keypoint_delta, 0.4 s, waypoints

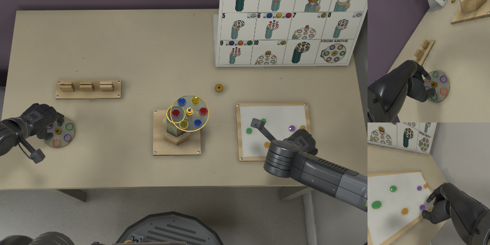R 305 1046 260, 1 100 0, 81 -1 59, 14, tips 15 27 124, 15 67 126, 6 44 74, -10 40 66, -21 39 59. L -368 1056 318, -1 100 0, -56 -1 -83, 14, tips 15 -27 124, 15 -67 125, 6 -43 74, -10 -40 66, -22 -39 60. Base. Camera 1091, 1 95 31, 100 -1 0

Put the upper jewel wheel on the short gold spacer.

R500500500504500503497500498t500500500i500500500m500499500r500499500l500500500 L501510501499501496503501504t500499500i500500500m500500499r500501500l500500499 B500500500
